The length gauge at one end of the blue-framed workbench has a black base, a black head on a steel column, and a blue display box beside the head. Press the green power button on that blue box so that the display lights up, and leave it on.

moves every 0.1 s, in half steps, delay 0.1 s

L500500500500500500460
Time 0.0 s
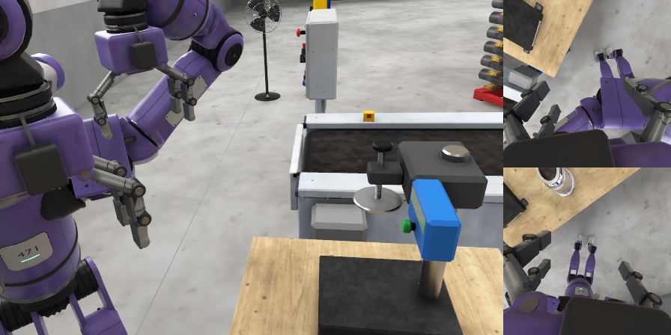C528 R448571330500600501419500441128e376548307 L449566412502600502419503442128e477546482

L511504496502504494460
L529512490503508484460
L547522482505512475500
L564530473506516471500e486484498
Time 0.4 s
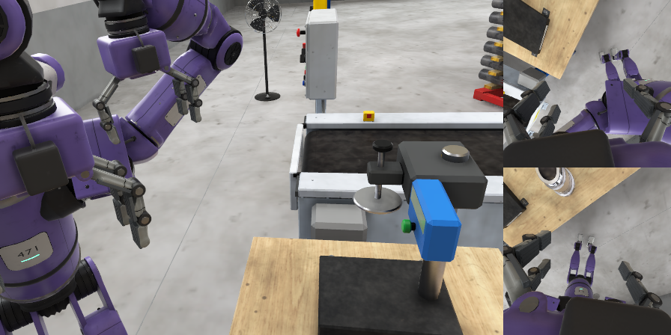C528 R447571330500600500419500441128e376548307 L455569410513599505416513447124e477545481

L577536468506516468460e474476507
L584538466507518467460e480480502
L586538466507518467460e499490489
L589536463506518465460
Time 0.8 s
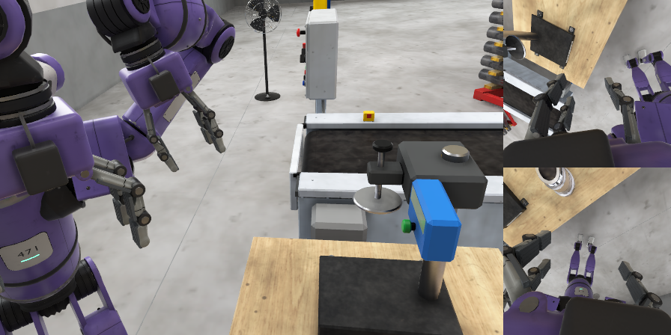C528 R447571330500600500419500441128e376548307 L472577403536593508416536460060e474541480

L591536464506518465460
L588536467506518465460
L587536468506518465477
L589536465504518467500
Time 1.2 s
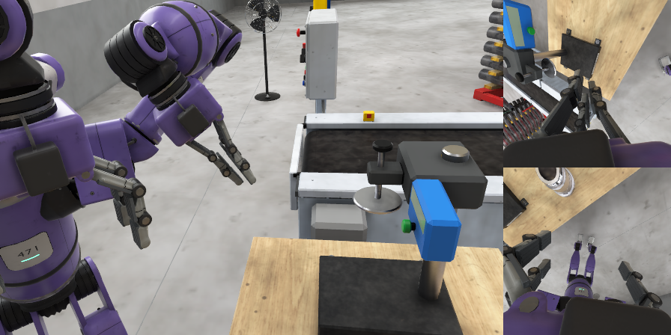C528 R448571330500600500419500441128e376548307 L492586396559580506423558473000e478543476

L592536465504518467500
L592534468506518465500
L590532468507518467500
L587532468507518467500
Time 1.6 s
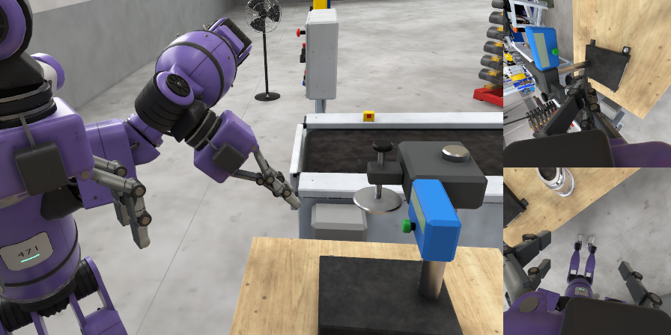C528 R448571330500600500419500441128e376548307 L513594389577564501437577486000e483546473

L588530467506520465500
L589530465506520465500
L585526470507518467500
L576518475507518467500
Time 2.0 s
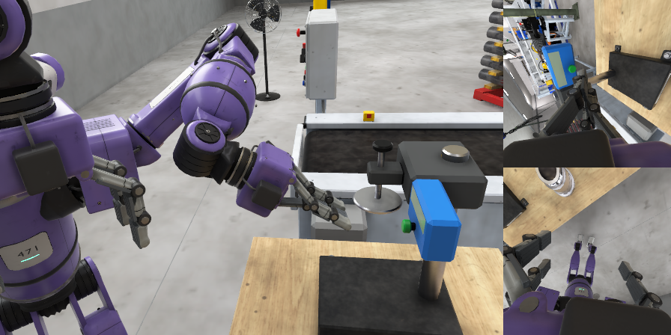C528 R448571330500600500419500441128e376548307 L532600382590543493457590499000e486548469

L560510482505518473500e499494492
L540506489503512481500e488476487
L524502494500508487500e488478487
hold
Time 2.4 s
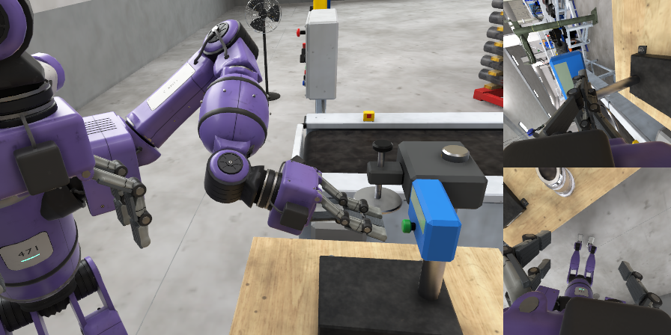C528 R447571330500600500419500441128e376548307 L542602379595528486472596505000e485545466

hold
hold
hold
hold
hold
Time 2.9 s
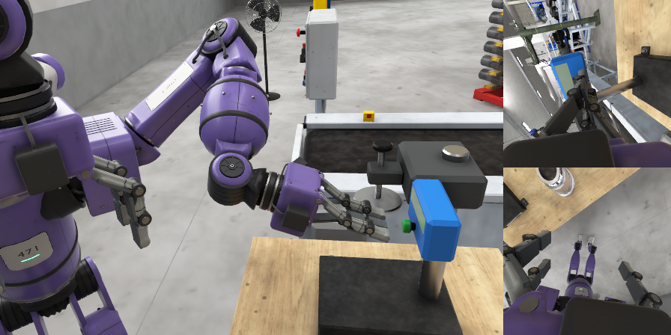C528 R448571330500600500419500441128e376548307 L542602379595528485473596505000e485545466

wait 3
L503498500
L507498501
L512498502
L512498502
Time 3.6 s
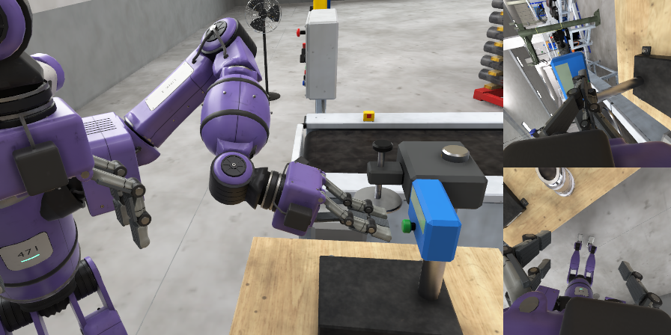C528 R448571330500600500419500441128e376548307 L544602379595528485473596505000e485545467

L512498502
L510500501
L511500499
L513498500
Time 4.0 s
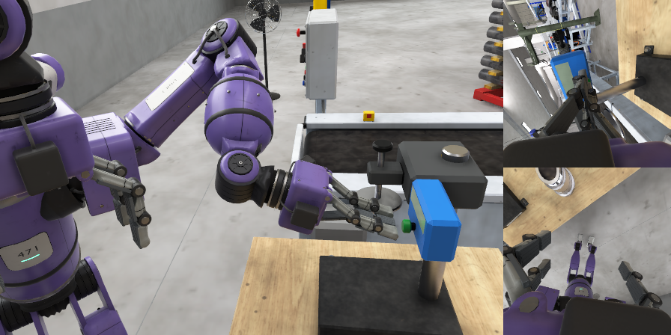C528 R447571330500600500419500441128e376548307 L546601380595528485473596505000e485546467

L513498500
L511500499
L510500498
L510500498e496492492
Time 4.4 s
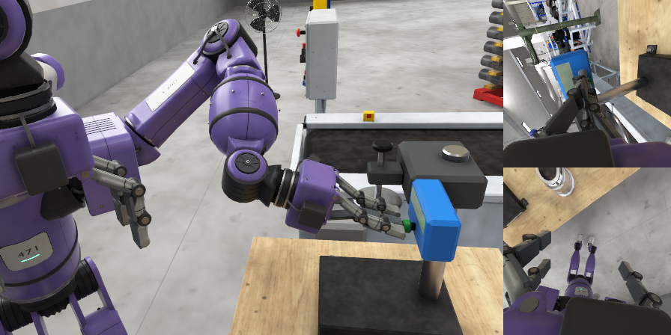C528 R448571330500600500419500441128e376548307 L549601379595528485473596505000e485546467

L511500499e492484488
L511498499e490482487
L511498499e493486489
L500500500e502502501
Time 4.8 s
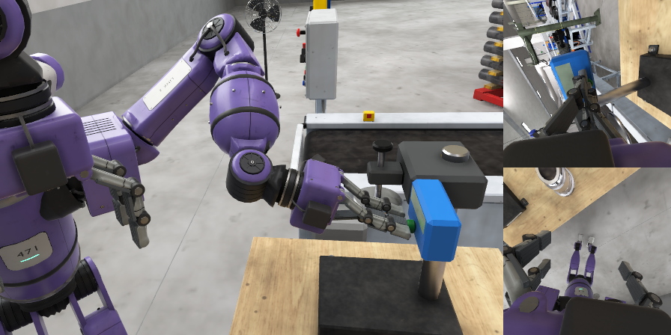C528 R447571330500600500419500441128e376548307 L550601379595528485472596505000e483542465

hold
hold
hold
L503500500
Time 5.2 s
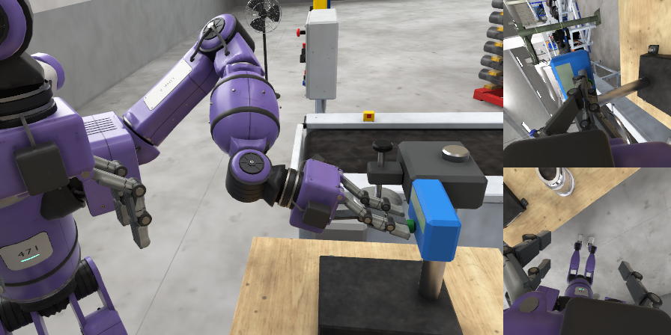C528 R447571330500600500419500441128e376548307 L550601379595528485473596505000e484543465

hold
L503500500
L492500501
L476500503
L466500506
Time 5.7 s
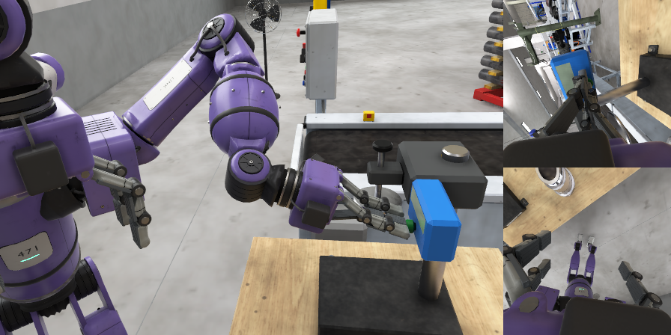C528 R448571330500600500419500441128e376548307 L549601379595528485472596505000e483543465

L464500506
L475500505
L490500502
hold
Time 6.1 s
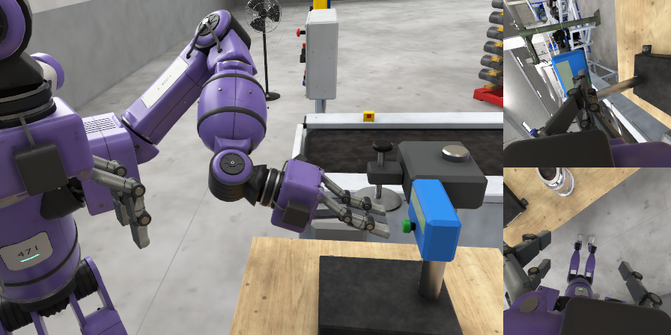C528 R447571330500600500419500441128e376548307 L542601381595528485473596505000e482541466

hold
hold
hold
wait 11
L487500502500500503540
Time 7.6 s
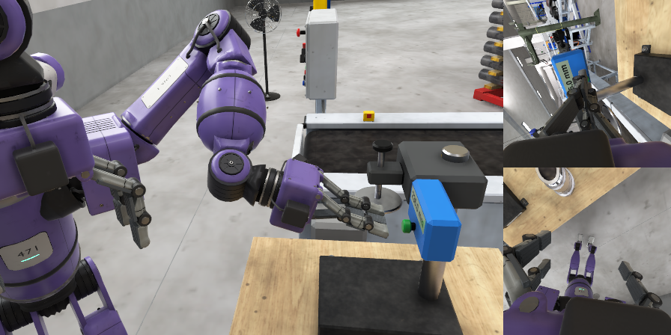C528 R448571330500600500419500441128e376548307 L542601381595528485473596505000e482541466

L471498507500500506540
L457494508502500507540
L447492510504500508540
L441488511502498510540
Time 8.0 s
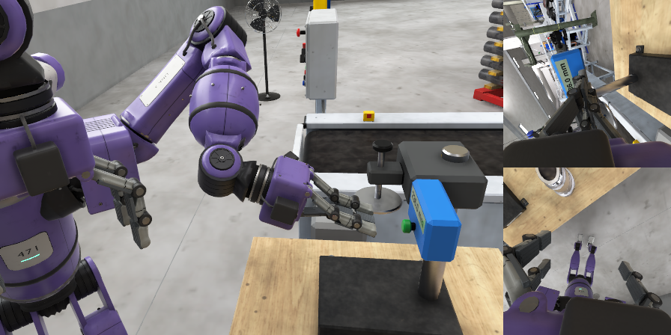C528 R448571330500600500419500441128e376548307 L535600382594532485468595506000e477537468

L441486511501498508540e476484516
L447484510501500508540e489500522
L457486508502500510540e501514524
L469486505502500507540e500510516
